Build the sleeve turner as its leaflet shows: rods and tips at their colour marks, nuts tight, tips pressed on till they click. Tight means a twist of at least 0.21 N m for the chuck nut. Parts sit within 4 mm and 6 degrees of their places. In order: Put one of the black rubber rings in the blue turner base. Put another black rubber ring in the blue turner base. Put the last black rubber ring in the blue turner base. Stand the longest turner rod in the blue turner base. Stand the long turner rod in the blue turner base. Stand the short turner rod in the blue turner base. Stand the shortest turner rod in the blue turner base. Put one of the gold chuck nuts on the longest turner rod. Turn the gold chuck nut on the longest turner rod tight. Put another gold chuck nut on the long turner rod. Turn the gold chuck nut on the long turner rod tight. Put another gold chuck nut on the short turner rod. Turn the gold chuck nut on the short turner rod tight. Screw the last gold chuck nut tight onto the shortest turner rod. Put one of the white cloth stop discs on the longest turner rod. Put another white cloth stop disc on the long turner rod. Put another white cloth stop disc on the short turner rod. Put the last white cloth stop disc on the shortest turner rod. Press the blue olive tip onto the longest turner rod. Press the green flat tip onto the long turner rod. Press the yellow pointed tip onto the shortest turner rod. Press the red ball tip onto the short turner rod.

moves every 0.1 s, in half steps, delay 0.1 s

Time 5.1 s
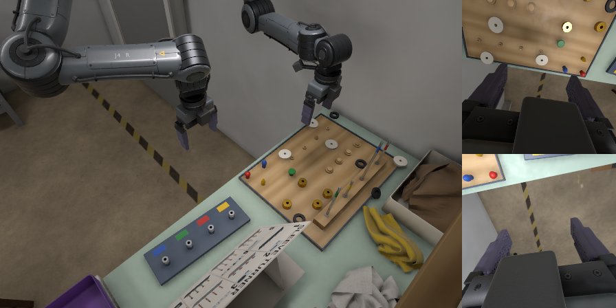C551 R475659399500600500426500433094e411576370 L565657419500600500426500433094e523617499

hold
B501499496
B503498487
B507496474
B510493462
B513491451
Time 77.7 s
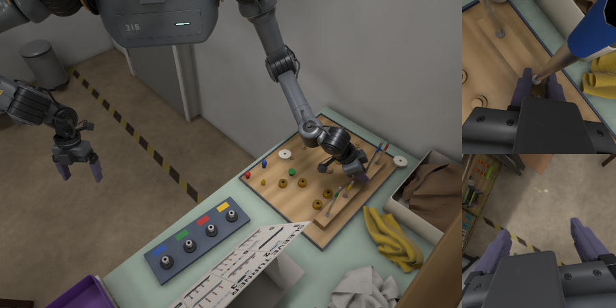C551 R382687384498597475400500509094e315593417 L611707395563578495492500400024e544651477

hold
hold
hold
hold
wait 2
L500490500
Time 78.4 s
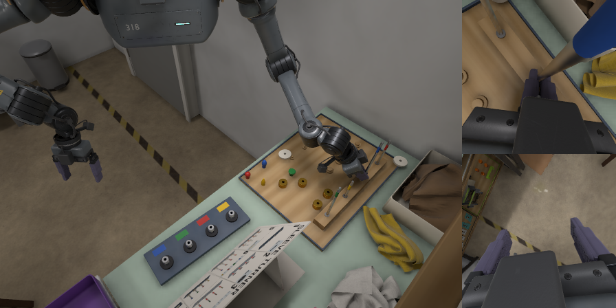C551 R382687384498597475400500509094e315593417 L611707395563578495492500400007e544651477

L500476500
L498454499
L498436499500502500500
L498424499500504500500
L499420502500504500500
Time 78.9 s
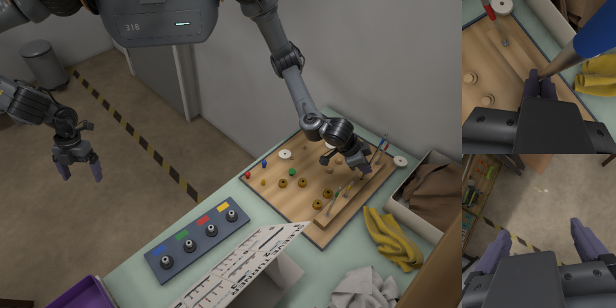C551 R382687384498597475400500509094e315593417 L611696395563578494491500400007e548649479

L498430499500506500500
L491446495500508500500
L470462484502510501500
L444474471502510501500
L424482462500512500500
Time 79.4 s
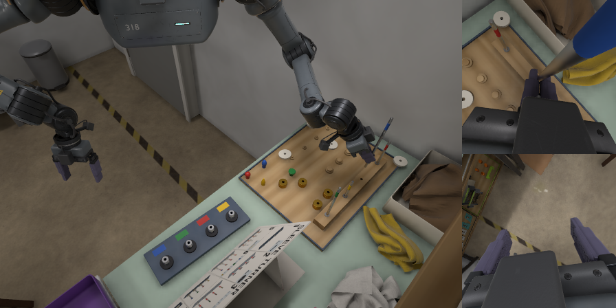C551 R382687384498597475400500509094e315593417 L606680393562578489483500401007e559642483

L409492457500516500500
L401500457500516500500
L399504456499514502500
L399506454499514502500
L397508453499514502500
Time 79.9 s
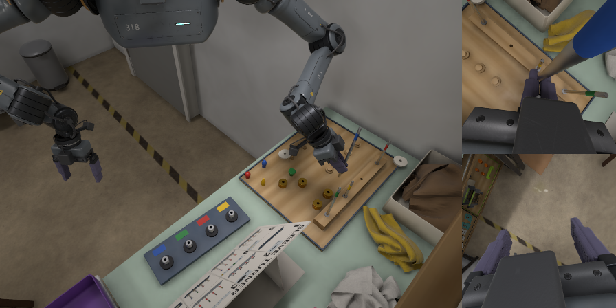C551 R382687384498597475400500509094e315593417 L580679382561577481470500405007e578627472

L397508453499516502500
L395506455499516502500
L394508457501514503500
L397510455499514502500
L396512453499514502500
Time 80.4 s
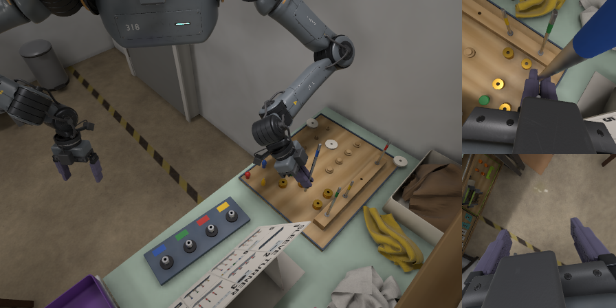C551 R382687384498597475400500509094e315593417 L555681372558578474459501409007e579626453

L397510453500514500500
L396508453500514500500
L397506453499514502500
L397508453499514502500
L397510453500514500500
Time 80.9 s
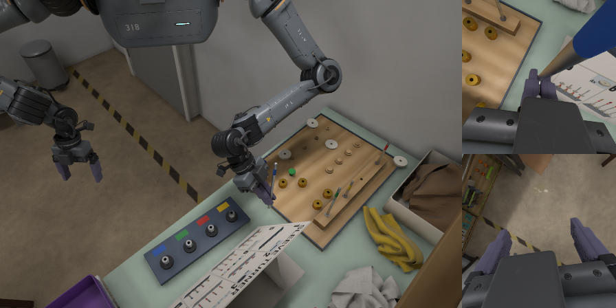C551 R382687384498597475400500509094e315593417 L524684358553578466446500416007e566633434

L399510454500516500500
L399508454499516502500
L401508457499514502500
L402508457500514500500
L402508457500514500500
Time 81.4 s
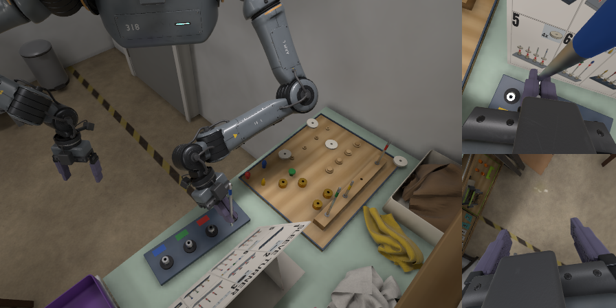C551 R382687384498597475400500509094e315593417 L499687347549578460436500423007e547638419

L402508457500514500500
L402506457499514502500
L401506457499514502500
L402508457500514500500
L406512460500514500500
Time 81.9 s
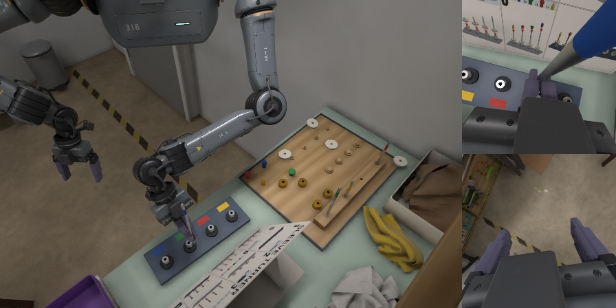C551 R382687384498597475400500509094e315593417 L468689334543578454426501433007e523638409

L418516467499512502500
L437518475499510502500
L463520486
L484518492
L495512496500502500500
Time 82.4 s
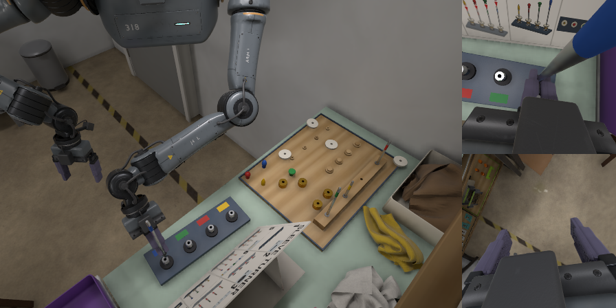C551 R382687384498597475400500509094e315593417 L451694327539578450421500439007e504636405

L498504499
hold
hold
hold
L500504500
L496508499
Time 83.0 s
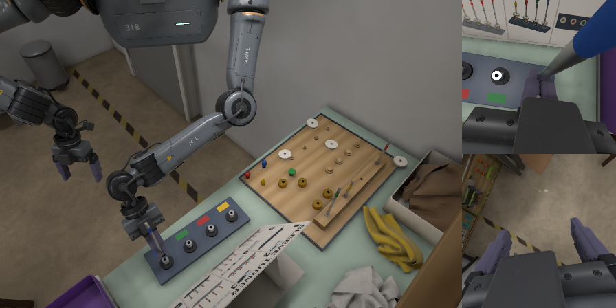C551 R382687384498597475400500509094e315593417 L451695327538578450420501440007e502636405

L494510498
L496510499
L500512500
L502512501
L500512500
